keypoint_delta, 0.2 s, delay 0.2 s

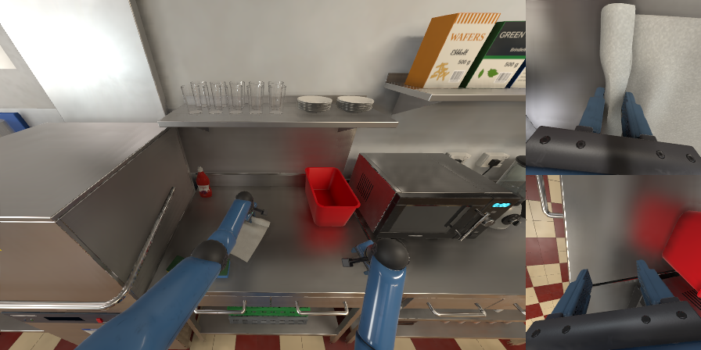R 362 626 343, 16 90 41, -33 -34 88, 66. L -65 744 650, 8 93 35, -47 34 -81, 28. Camera 773, 0 58 82, 100 0 0

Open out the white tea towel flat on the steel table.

R500500500 L507508503509491534507478528
